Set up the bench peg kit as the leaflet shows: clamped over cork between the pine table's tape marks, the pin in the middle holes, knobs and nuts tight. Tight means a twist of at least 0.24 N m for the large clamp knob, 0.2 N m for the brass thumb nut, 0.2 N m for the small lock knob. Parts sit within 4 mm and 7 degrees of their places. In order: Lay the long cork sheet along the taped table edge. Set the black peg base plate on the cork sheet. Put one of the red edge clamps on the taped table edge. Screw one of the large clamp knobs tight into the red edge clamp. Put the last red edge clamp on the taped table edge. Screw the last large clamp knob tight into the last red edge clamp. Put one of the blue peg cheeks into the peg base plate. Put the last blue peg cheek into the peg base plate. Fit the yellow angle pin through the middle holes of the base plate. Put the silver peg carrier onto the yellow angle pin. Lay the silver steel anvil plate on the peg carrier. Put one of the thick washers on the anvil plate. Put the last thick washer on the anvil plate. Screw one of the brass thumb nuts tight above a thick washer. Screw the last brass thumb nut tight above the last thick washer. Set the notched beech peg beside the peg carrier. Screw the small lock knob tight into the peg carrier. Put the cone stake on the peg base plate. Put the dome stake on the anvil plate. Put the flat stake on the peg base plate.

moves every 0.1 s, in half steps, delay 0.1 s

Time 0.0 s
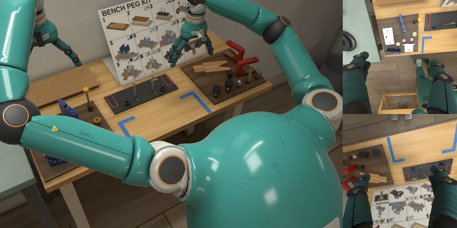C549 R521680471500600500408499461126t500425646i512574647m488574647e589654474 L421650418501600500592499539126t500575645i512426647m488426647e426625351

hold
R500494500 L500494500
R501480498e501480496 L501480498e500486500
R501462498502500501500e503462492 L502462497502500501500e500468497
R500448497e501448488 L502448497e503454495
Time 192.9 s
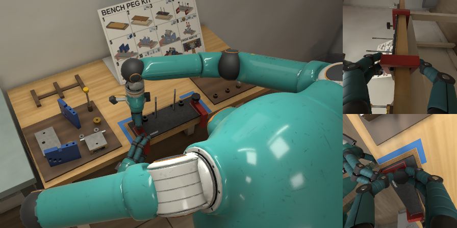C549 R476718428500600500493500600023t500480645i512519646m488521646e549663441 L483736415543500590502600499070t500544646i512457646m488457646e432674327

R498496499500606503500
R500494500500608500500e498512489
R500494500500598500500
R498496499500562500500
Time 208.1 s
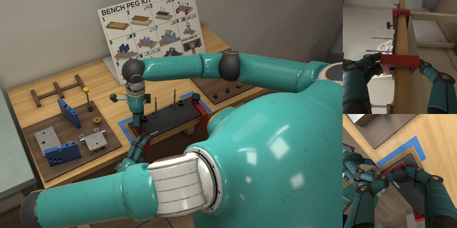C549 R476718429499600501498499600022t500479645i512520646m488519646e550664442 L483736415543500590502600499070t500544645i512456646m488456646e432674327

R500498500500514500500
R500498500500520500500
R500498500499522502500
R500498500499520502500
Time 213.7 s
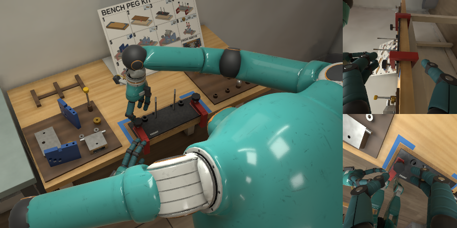C549 R477703430499600501542500591046t500468646i512531647m488531647e550659444 L479731404543500590502600499095t500557645i512445646m488445647e430668319

R550466543500428497500e547450555 L513406482
R559476549498412499500e558464553 L507402493
R566476556498404499500 L501394498
R573484559500402497500 L500398500
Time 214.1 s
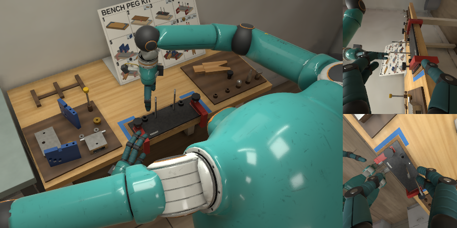C549 R486695437499600501501499600073t500454646i512545647m488544647e560648456 L481714399543501590502600498095t500557645i512445646m488445647e427652311

R574488562500402497500m500501500 L500416503
R574488562500402497500t500499500 L500436503
R574490562500402497500 L500466500
R574494562500400497500 L500488500
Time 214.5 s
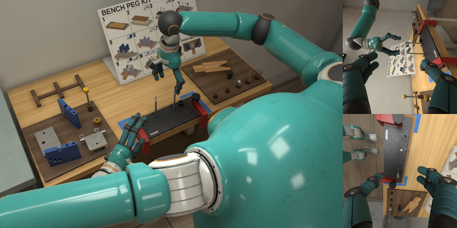C549 R501691450499600501434499575075t500453646i512546647m488546647e576645465 L481694400543501590502600498095t500557645i512445646m488445647e427638305

R574498562498400499500
R572500561498402499500
R574504562500402497500
R574506562500402497500
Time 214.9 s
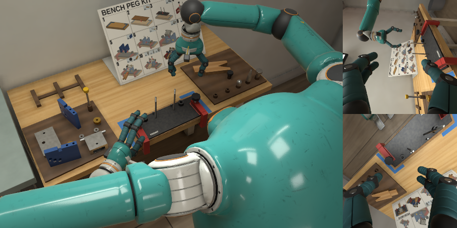C549 R517690464499600500401499510076t500453646i512546647m488546647e594644469 L481691400543500590502600499095t500557645i512445646m488445647e427637304

R574510562500400500500e573488505
R574514562500400500500e570488501
R574516562501402498500
R574516562500402497500
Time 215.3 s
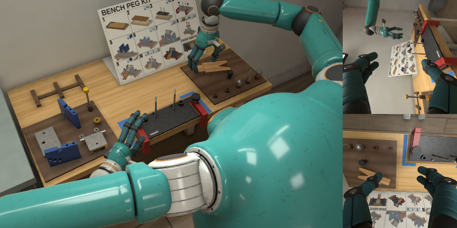C549 R534692478499600500420500440076t500453646i512546647m488546647e610642470 L481691400543500590502600499095t500557645i512445646m488445647e427637304

R572518561498402499500
R572518558498404499500
R559514549500420500500
R545510537500440500500
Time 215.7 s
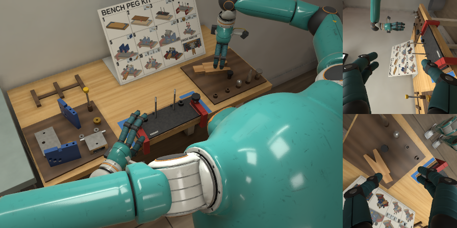C549 R550696491500600500481500402076t500453646i512546647m488546647e622641469 L481691400543500590502600499095t500557645i512445646m488445647e427637304

R525506520500466500500
hold
hold
hold
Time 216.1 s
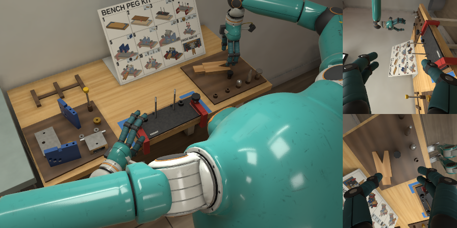C549 R558698498500600499518500402076t500453646i512546647m488546647e626641468 L481691400543500590502600499095t500557645i512445646m488445647e427637304

hold
L499502502500500503500
L498502503501500506500
L497502505503500507500
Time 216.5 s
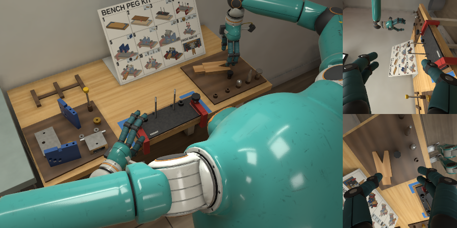C549 R558698498500600500518500402076t500453646i512546647m488546647e626641468 L481691400543500590501600499095t500557645i512445646m488445647e427637304

L497504505502500511500
L495506507504500515500
L494506508504500518500
L493508510504500522500
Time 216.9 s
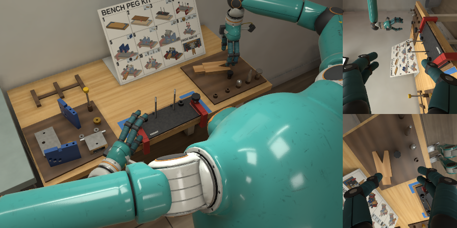C549 R557698498500600500518500402076t500453646i512546647m488546647e626641468 L481692401543502590494600500095t500557645i512445646m488445647e427637304

L490508510506500526500
L488508514506500529500
L487510515507500532500
L487510515509502536500
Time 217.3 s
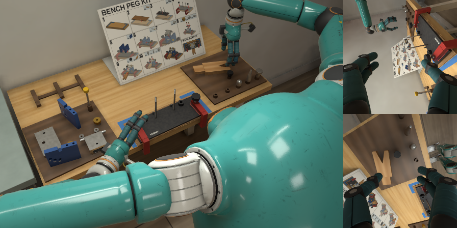C549 R557698498500600500518500402076t500453646i512546647m488546647e626641468 L478694403542507590474596505095t500557645i512445646m488445647e427637305

L486510517508502537500e497496510
L483512517508502540500
L482510519509504543500
L481510521509504546500
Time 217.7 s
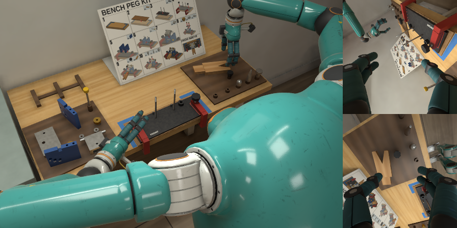C549 R558698498500600500518500402076t500453646i512546647m488546647e626641468 L475697407541513590448585511095t500557645i512445646m488445647e426637307

L479510522510506549500
R500500500 L478512521510506551500
L477510523510508551500
L474510523511510554500e498494513
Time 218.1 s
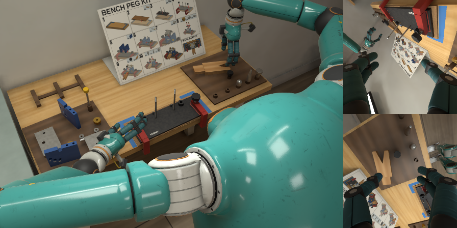C549 R557698498500600500518500402076t500453646i512546647m488546647e626641468 L471699412538521590422559520095t500557645i512445646m488445647e426637308

L474506523511510557500
L473506525511512557500
L471508524508514557500
L470502525509514560500
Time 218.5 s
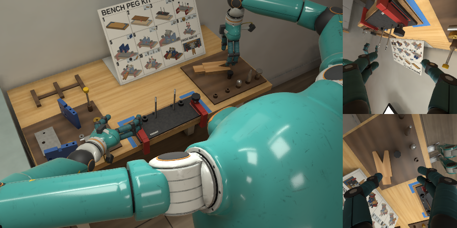C549 R557698498500600500518500402076t500453646i512546647m488546647e626641468 L465702417535529589407520530095t500557645i512445646m488445647e425636311

L471500524509516560500e497492510
L471500524509520560500
L469498522509520563500
L469496522509522563500
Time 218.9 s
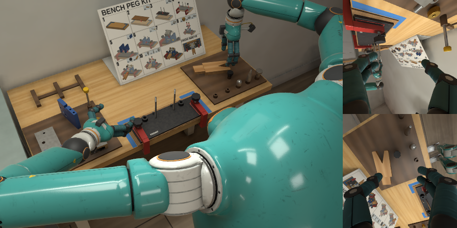C549 R558698498500600500518500402076t500453646i512546647m488546647e626641468 L459702422531539587413476542095t500557645i512445646m488445647e425635313

L471498521506524561500e496492512
L471494521506526561500
L470494518505528562500
Re498502499 L471496514503530561500e499494512
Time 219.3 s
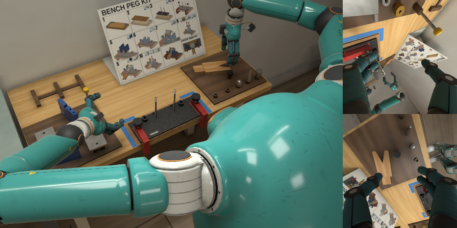C549 R557697498500600500518500402076t500453646i512546647m488546647e626641468 L452702427526547584442438553095t500557645i512445646m488445647e425634315

L472496512502532560500e500498507
L474496509500536559500
L477494505500538559500
L476498503497540559500
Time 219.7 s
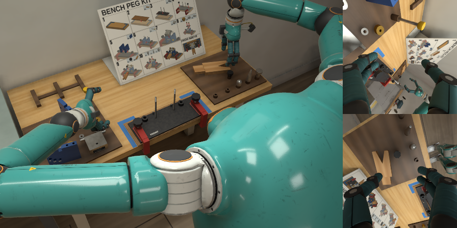C549 R557698498500600500518500402076t500453646i512546647m488546647e626641468 L447702429522556580483422560095t500557645i512445646m488445647e424633318

L478500499494542557500
L479500495493544554500e501482513
L481502489492546553500e501480513
L480502486490548552500e500482510
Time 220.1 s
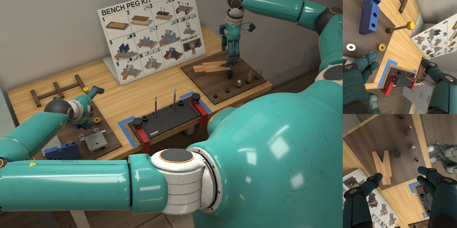C549 R557698498500600500518500402076t500453646i512546647m488546647e626641468 L441702429519569570542430557095t500557645i512445646m488445647e424630320

L478506482490548549500e500486510
L479498481489550546500e501482508
L482498477486552544500e502482511
L480500476485552541500e502484511
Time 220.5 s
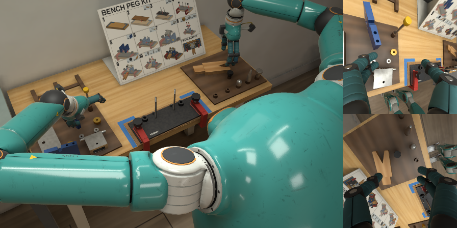C549 R557698498500600500518500402076t500453646i512546647m488546647e626641468 L437702425515580559582457538095t500557645i512445646m488445647e425627322

L480498476486550537500e503482507
L482496473484552533500e503484507
L482494473484550530500e503484507
L482492473485550528500e503484507
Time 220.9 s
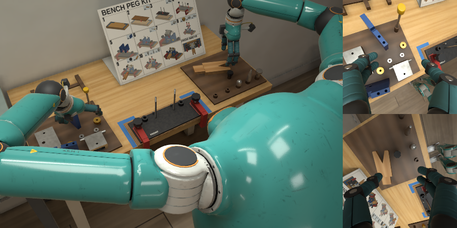C549 R557697498500600500518500402076t500453646i512546647m488546647e626641468 L433702420511588546598482509095t500557645i512445646m488445647e425623323

L484490474484548526500e503484507
L484488474484548523500e502486504
L484488474483546520500e503484507
L484488474486544517500e502488504
